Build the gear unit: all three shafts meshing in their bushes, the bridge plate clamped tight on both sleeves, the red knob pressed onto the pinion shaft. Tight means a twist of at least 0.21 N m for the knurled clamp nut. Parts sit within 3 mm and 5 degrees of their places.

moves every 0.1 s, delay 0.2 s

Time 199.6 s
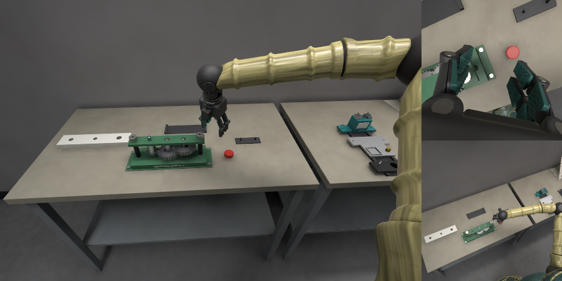C540 R506619411506595530584512447067e611537357 E486540

R516510500512486495500
R513513500512486495500
R511515499512486495500
R510517499512486495500
R510519500512486495500
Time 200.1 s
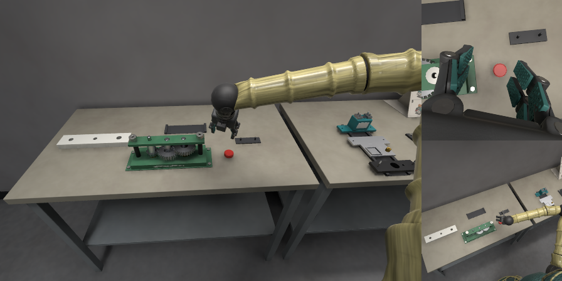C540 R514624411503585552596513474067e622540351 E486540

R509520500512486496500
R508521499512486496500
R508521499512486495500
R507521500512487495500
R506519500510488496500
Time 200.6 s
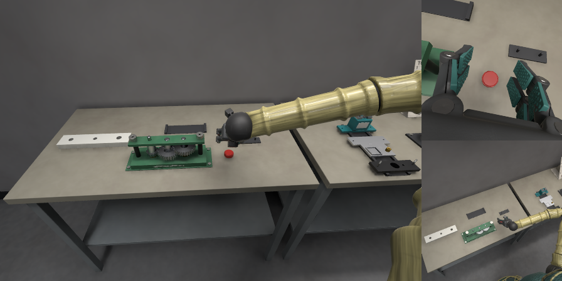C540 R519634411494572569600507502067e630547348 E486540

R505515499508490497500
R503509499505494499500
hold
hold
hold
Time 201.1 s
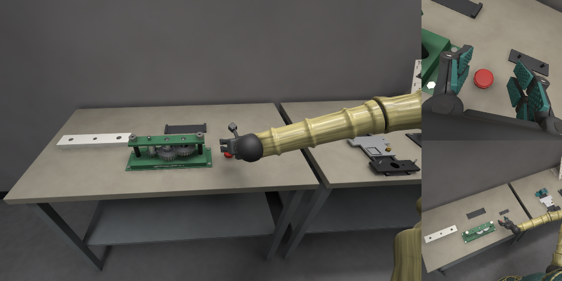C540 R522642411485561577598500519067e636555345 E486540

hold
hold
R500499500
hold
R500499500
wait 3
R497507504
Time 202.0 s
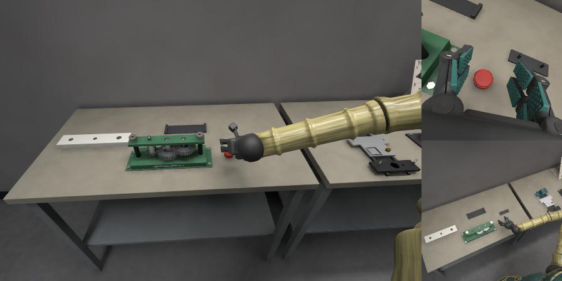C540 R522642411485561577598500519067e637555345 E486540

R494514508500501500500
R494520508
R496521505
R498518502
R499513500
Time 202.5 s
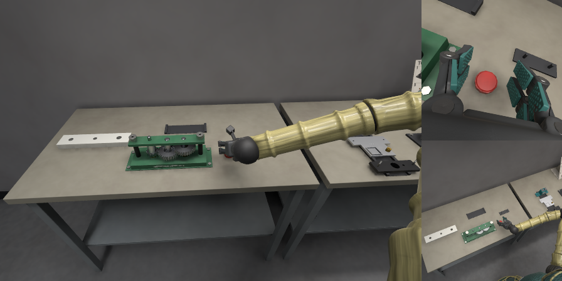C540 R521648414486562577598500518067e634557348 E486540

R499508500
hold
hold
hold
R500499499500500500460
R500499499500500500460
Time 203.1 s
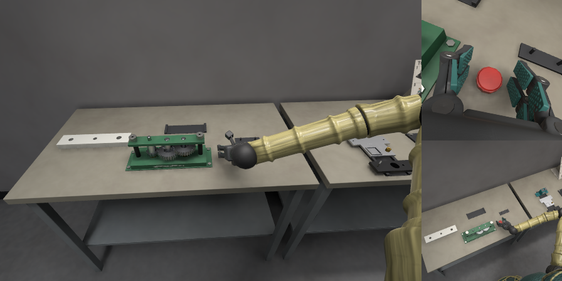C540 R520654414486561578598500518067e631560350 E486540

R500499500500500500460
R500500500500500500460
hold
hold
R499495500
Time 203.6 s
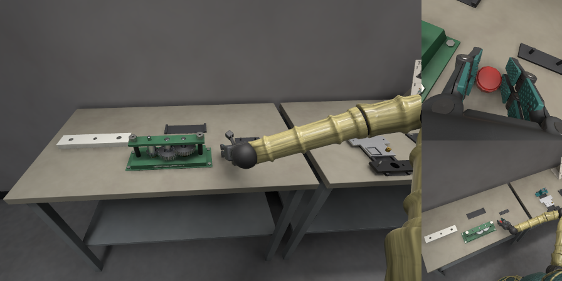C540 R520653414485561578598500518041e631560350 E486540

R499485500
R500473500500499499500
R500462499500497499500
R499454499500495500500
R498449500500495500500
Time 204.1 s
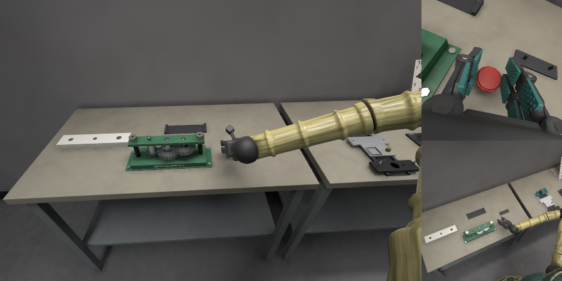C540 R520645414485562577598500519041e633557348 E486540

R492450500500494500500
R480453500500493500500e498478494
R467460500500493500500e485478505
R457470500500493500500e474478514
R451480500500493500500
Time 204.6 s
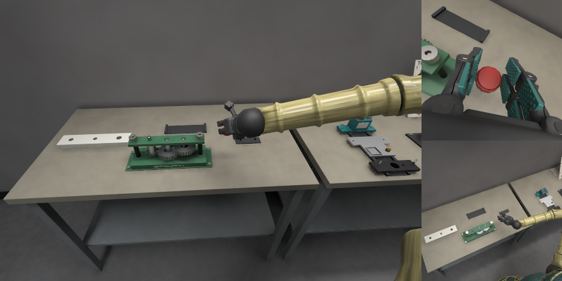C540 R515620414476561575595500530041e637545341 E486540

R448487501500494500500
R447492500500494500500
R446494500501494500500
R447496500501494500500
R447497500500494501500
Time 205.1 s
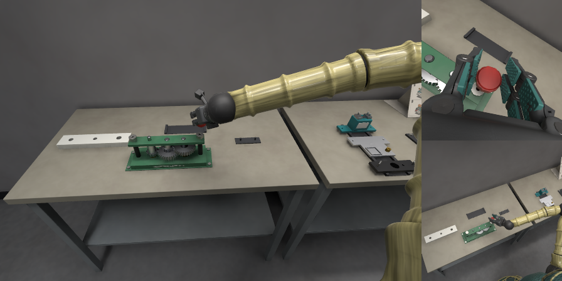C540 R488611414468562572591500541041e619534351 E486540

R446497500500494501500
R446496500500494500500
R447497500500494500500
R447498499500494501500
R453502500500494501500
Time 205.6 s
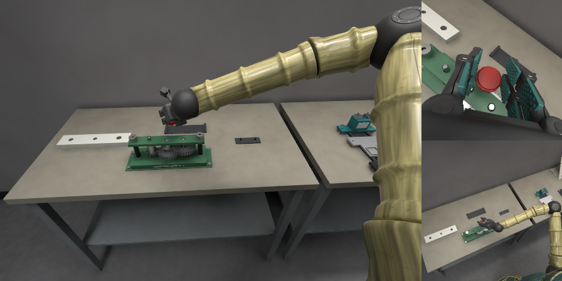C540 R459610415460562568586500551041e594529361 E486540

R463508500501495500500
R476513500501496500500
R490515500
R499512500
hold
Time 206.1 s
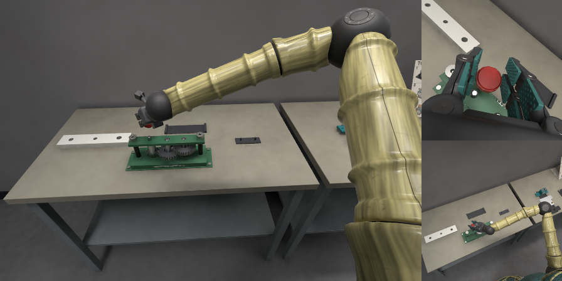C540 R439613415455562565582499558041e576531367 E486540

hold
hold
hold
R500503493
R500507486499500500500
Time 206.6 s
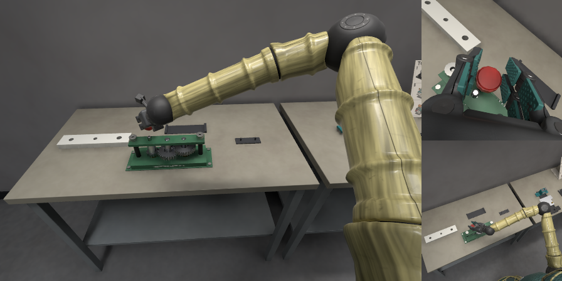C540 R439616415454561564582500558041e575533368 E486540

R499509485
R499509489
R499510495
R500510498
R500509499
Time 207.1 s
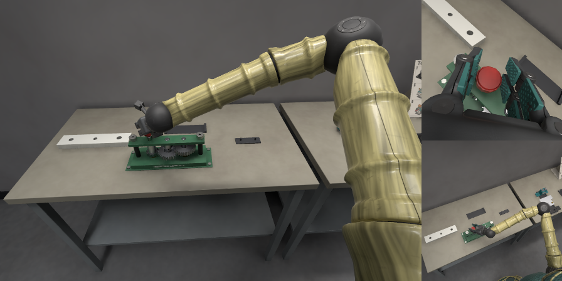C540 R439620409454562564582500558041e574535369 E486540

R500507500500500501500
R499507500
R500508500
hold
R500503500
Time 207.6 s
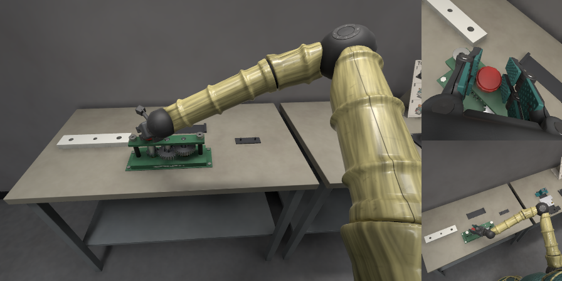C540 R439624409454562564582501558041e574538370 E486540

hold
hold
R500505500
R500507500
R500509500
R500511500
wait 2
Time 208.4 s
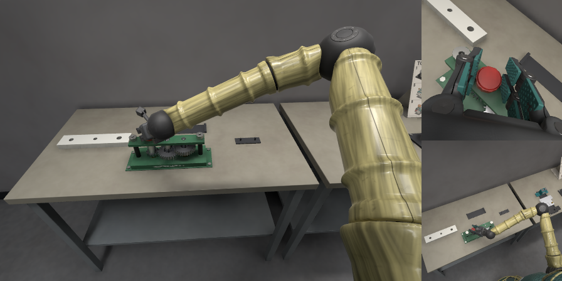C540 R439625409454561565582501558041e574540371 E486540

R499506500
R499502500
R499498500
R499495500
hold
hold
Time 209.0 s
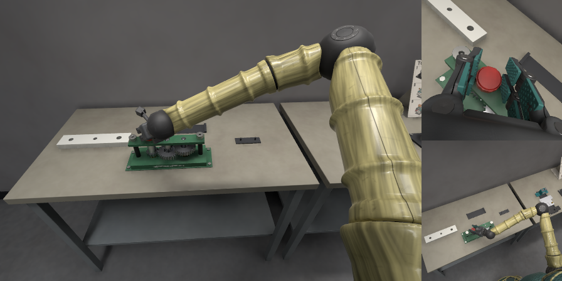C540 R439624409454561564582500558041e574539370 E486540

R500495500
hold
R500495500500500501516
hold
hold
R500500499
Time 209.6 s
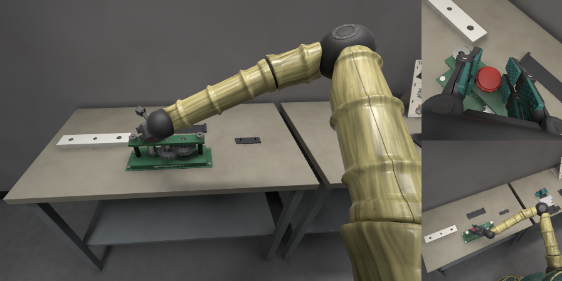C540 R439624409454562564582500558045e574538370 E486540

hold
hold
hold
hold
hold
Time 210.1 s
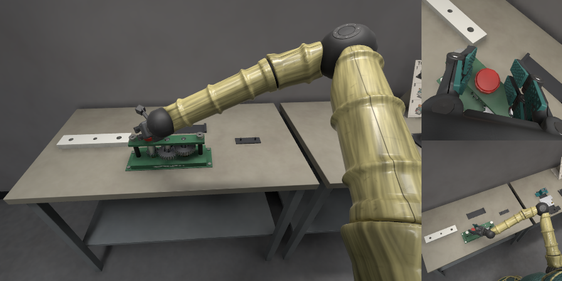C540 R439623409454562564582501558057e574538370 E486540

R500492500
R500482499
R502470496
R505463492
R508458489
R510457487
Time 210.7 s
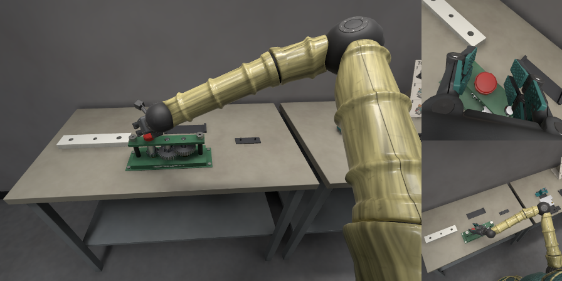C540 R440616408454561564581501558057e576533368 E486540

R509460487
R507467489
R505476492
R503484495
R501492498
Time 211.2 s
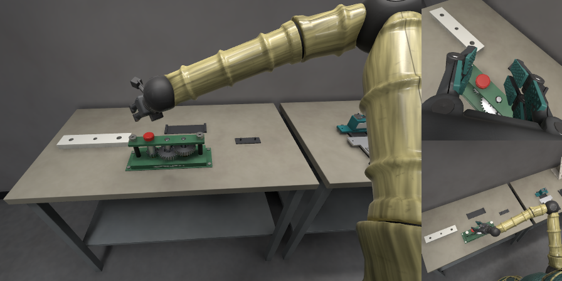C540 R444595402454561564581501558057e583519360 E486540

hold
hold
hold
hold
hold
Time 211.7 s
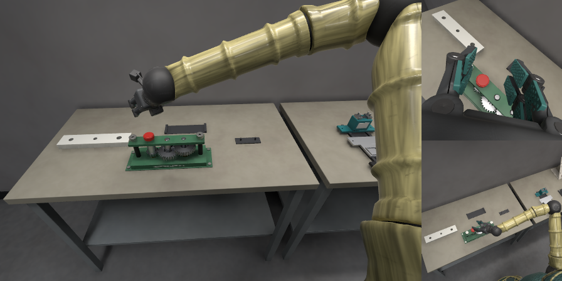C540 R445591401454562564581501558057e585517358 E486540

hold
hold
hold
hold
hold
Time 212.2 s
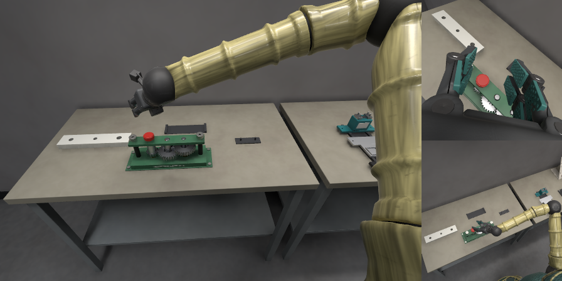C540 R445591401454562564581501558057e584517358 E486540

done
